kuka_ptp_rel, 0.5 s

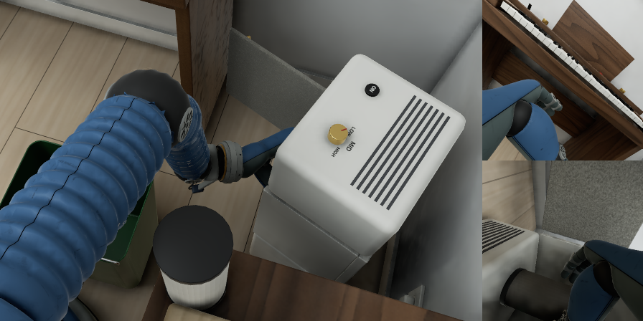R joints 72 2 1 59 65 69 -89, 648 -592 329, -20 -92 -33, 98 -21 1, 107, tips 26 8 198, 37 140 200, 7 142 199, -22 142 194. L joints 105 22 2 122 -44 80 62, 600 179 613, 36 -87 -33, -92 -39 5, 154, tips 26 17 196, 37 -167 198, 7 -168 200, -22 -169 194. Torso joints 21. Camera 131 -488 1441, 42 7 -90, 29 -96 6

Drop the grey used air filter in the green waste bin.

R: PTP_REL {A1 0.16, A2 0.29, A3 -1.08, A4 1.64, A5 -1.89, A6 -0.23, A7 1.90}
R: GRIP(82.8)
R: SET_thumb({thumb_x 1.2, thumb_y 9.9, thumb_z 0.1})
R: SET_index({index_x -0.1, index_y -6.1, index_z 0.1})
R: SET_middle({middle_x 0.1, middle_y -2.1, middle_z 0.1})
R: SET_ring({ring_x 0.1, ring_y -5.2, ring_z 0.0})
